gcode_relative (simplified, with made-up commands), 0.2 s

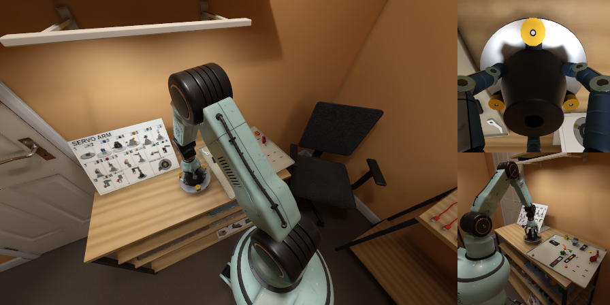R 464 -62 861, 1 0 -100, 82 57 1, 88, tips 0 -51 146, 45 25 146, -46 27 147. Base. Head -48 48. Camera 24 151 1553, 45 -50 -74, -74 -67 0

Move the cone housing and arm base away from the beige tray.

G91 G1 X2.6 Y11.9 Z-0.3 A0.0 B0.0 C7.5 S73.6
